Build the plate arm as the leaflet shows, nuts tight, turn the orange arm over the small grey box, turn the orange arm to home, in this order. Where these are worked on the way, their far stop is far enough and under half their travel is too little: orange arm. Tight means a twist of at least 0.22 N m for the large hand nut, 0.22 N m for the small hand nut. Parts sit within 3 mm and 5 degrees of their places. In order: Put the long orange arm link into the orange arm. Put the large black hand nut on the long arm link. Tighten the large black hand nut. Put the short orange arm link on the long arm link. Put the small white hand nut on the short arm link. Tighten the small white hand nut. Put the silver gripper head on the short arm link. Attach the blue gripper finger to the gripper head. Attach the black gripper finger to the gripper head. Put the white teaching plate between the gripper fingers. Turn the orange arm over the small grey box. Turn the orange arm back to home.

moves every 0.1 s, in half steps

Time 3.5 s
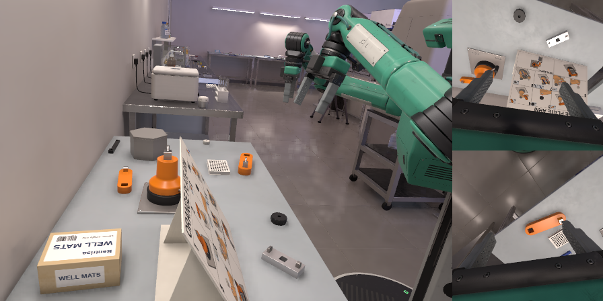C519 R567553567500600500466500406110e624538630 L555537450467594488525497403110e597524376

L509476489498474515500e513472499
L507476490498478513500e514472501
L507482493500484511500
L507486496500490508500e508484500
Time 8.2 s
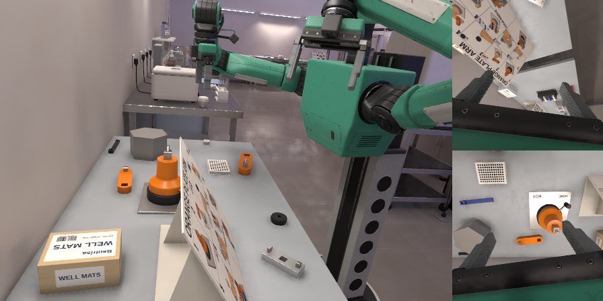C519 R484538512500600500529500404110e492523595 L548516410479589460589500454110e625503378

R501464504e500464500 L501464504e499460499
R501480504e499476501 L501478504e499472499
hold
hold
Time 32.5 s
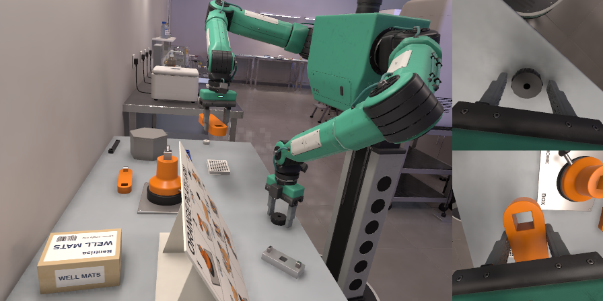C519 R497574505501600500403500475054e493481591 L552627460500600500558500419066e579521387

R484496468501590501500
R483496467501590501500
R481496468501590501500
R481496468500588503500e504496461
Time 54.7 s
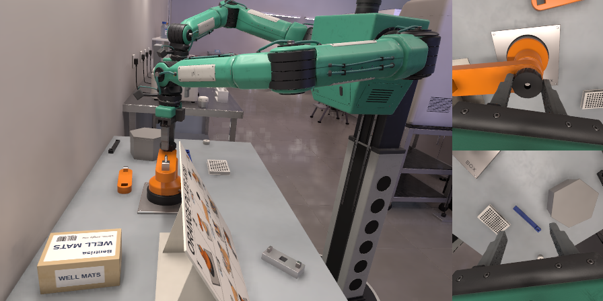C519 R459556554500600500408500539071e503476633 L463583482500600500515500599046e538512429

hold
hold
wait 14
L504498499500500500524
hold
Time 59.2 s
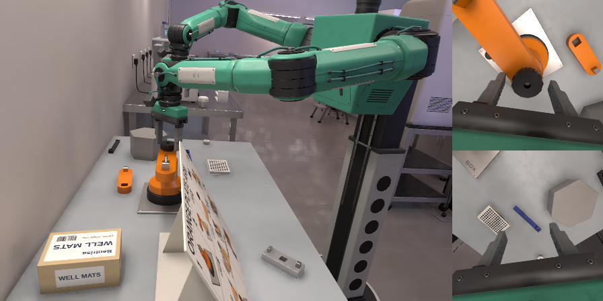C519 R459556554500600500408500539071e503476633 L463583482500600500417500556070e539516429

L501498499500436500500
L501498499500436500500
L504498499500436500500
L504498499500438500500
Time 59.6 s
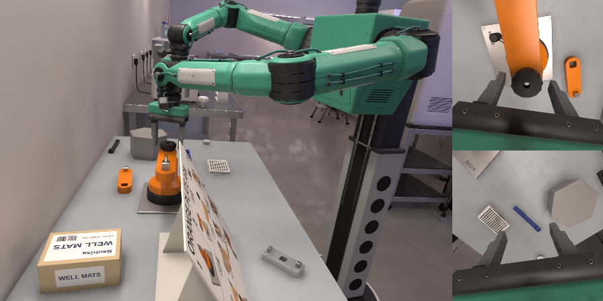C519 R459556554500600500408500539071e503476633 L463583482500600500401500513070e539518429

L503498497500438500500
L503498497500436500500
L503498500500436500500
L503498500500436500500
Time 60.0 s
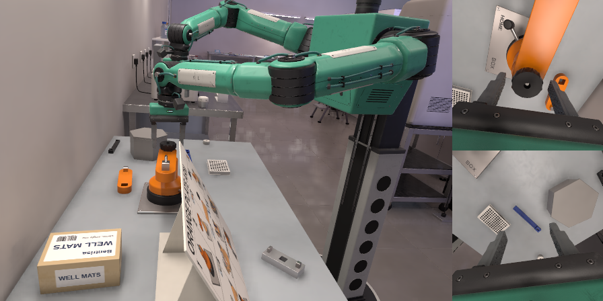C519 R459556554500600500408500539071e503476633 L463583482500600500405500467070e539519429

L503498500500436500500
L503498497500436500500
L504498499500436500500
L504498499500436500500
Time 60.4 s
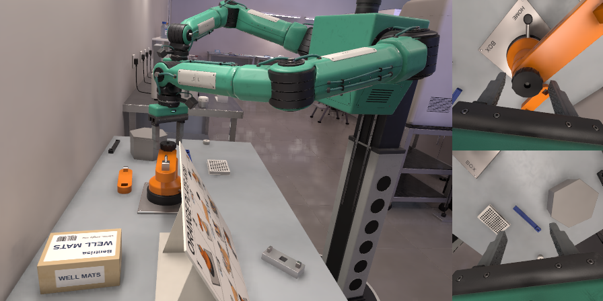C519 R459556554500600500408500539071e503476633 L463583482501600500430500428070e540521430

L503498500500436500500
L501498499500436500500
L501498499500438500500
L504498499500444500500
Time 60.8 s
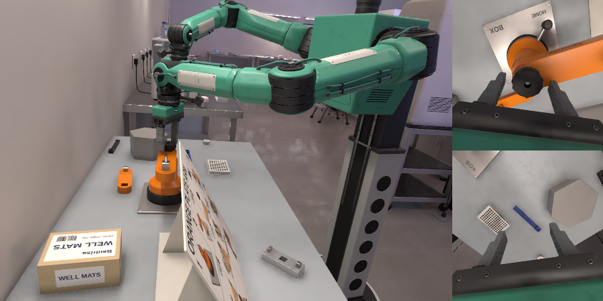C519 R459556554500600500408500539071e503476633 L463583482501600500470500405070e540523430

L504498499500464500500
hold
hold
hold
hold
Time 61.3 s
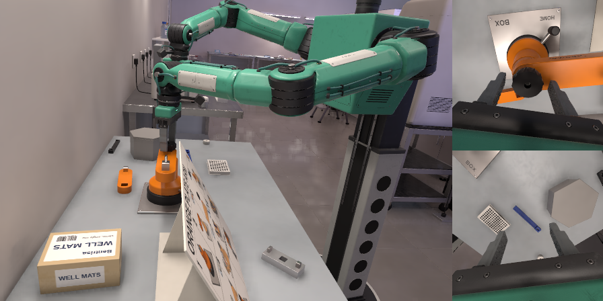C519 R459556554500600500408500539071e503476633 L463583482501600500485500401070e540524430

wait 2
L503498500500500503495
hold
L504498499500500500495
hold
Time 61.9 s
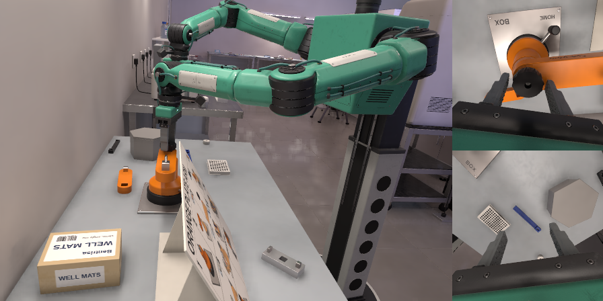C519 R459556554500600500408500539071e503476633 L463583482500600500485500401060e540524430

L501498499500500500495
hold
L503498497500500500495
L504498499
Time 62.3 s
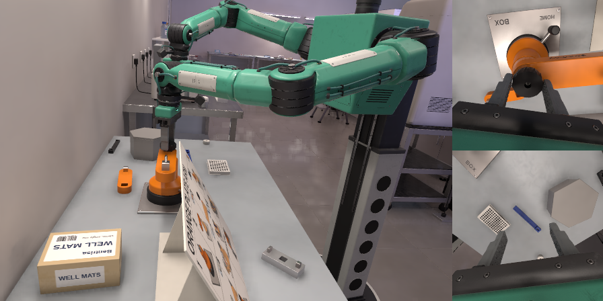C519 R459556554500600500408500539071e503476633 L463583482500600500485500401050e540524430

L504498499500500500495
L503498500
L503498500500500500495
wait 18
L501498499501504501500
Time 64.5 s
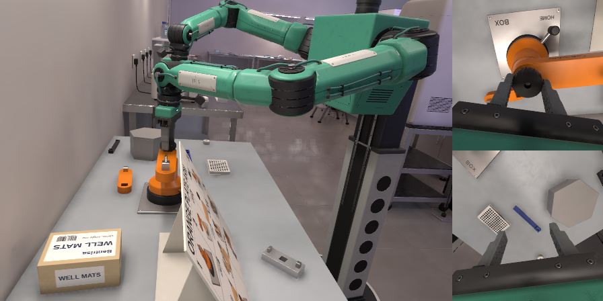C519 R459556554500600500408500539071e503476633 L463583482500600500485500401046e540524430

L501498499501514501500
L501498499500526500500
L501498499500532500500
L503498497500532500500
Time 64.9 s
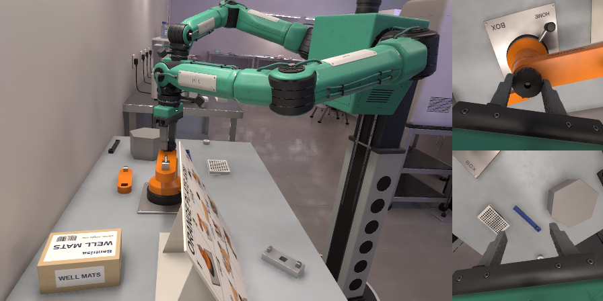C519 R459556554500600500408500539071e503476633 L463583482500600500470500405046e540524430

L503498497500532500500
L503498497500532500500
L503498497500532500500
L503498497500532500500
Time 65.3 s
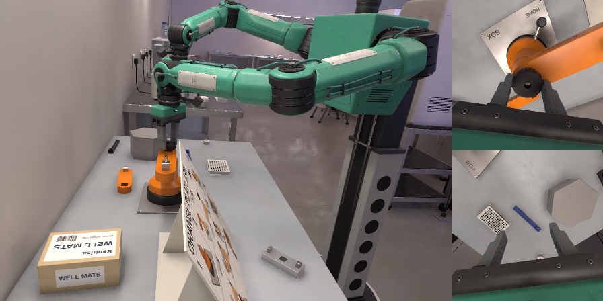C519 R459556554500600500408500539071e503476633 L463583482500600500449500414046e540524430

L503498497500532500500
L503498497500532500500
L503498500500532500500
L503498500500530500500
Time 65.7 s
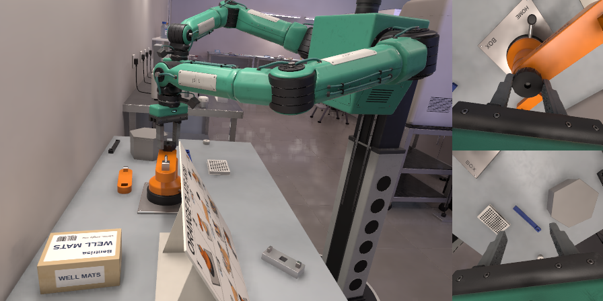C519 R459556554500600499408500539071e503476633 L463583482500600500430500428046e540523430

L504498499500530500500
L503498497500532500500
L503498497500532500500
L504498499500532500500
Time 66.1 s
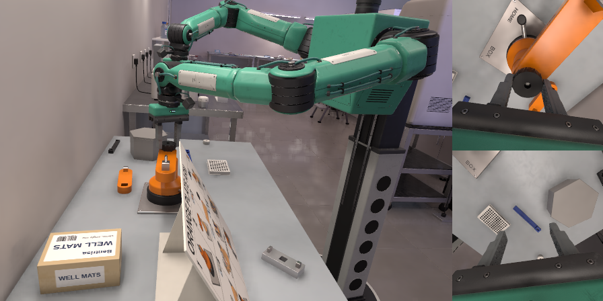C519 R459556554500600499408500539071e503476633 L463583482500600500416500446046e540523430

L503498500500532500500
L503498500500530500500
L503498500500518500500
hold
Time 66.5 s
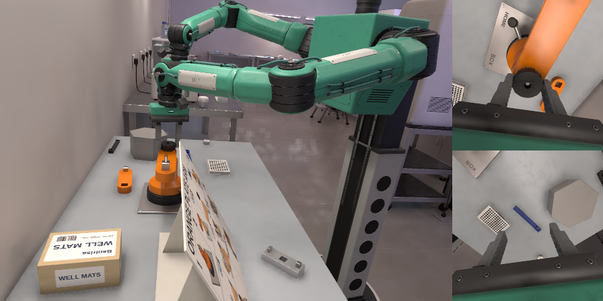C519 R459556554500600500408500539071e503476633 L463583482500600500407500463046e540523430

hold
L503498500500506500500
L503498500500534500500
L504498499500562500500
